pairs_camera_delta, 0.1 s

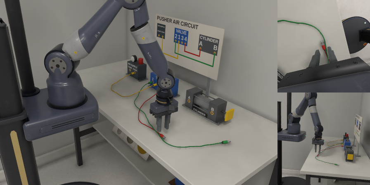R 103 147 1126, -1 90 44, -87 21 -45, 28. Base. Camera 1460, 1 -90 -44

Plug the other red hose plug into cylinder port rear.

position x=+0 y=+16 z=+10 rotation rx=+0.0 ry=+0.9 rz=+0.5 grip=-9 | base forward=+0 left=+0 turn_left=+0.0
